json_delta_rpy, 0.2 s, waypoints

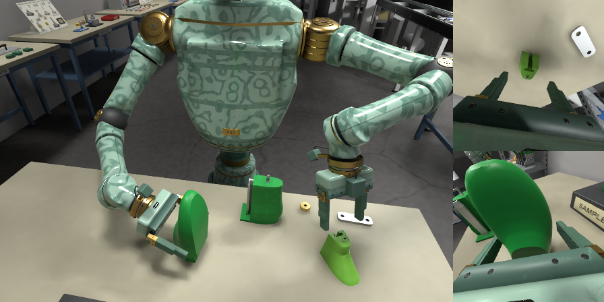R 518 -37 70, 17 93 -33, 98 -18 0, 110. L 467 299 120, 27 14 -95, -44 90 1, 81. Base. Camera 913 100 597, -81 -12 -58, -15 99 0

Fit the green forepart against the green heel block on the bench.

{"right": {"position": {"x": -0.6, "y": 0.2, "z": -0.5}, "grip": 0.64}, "left": {"position": {"x": -0.1, "y": -0.2, "z": 0.1}}}
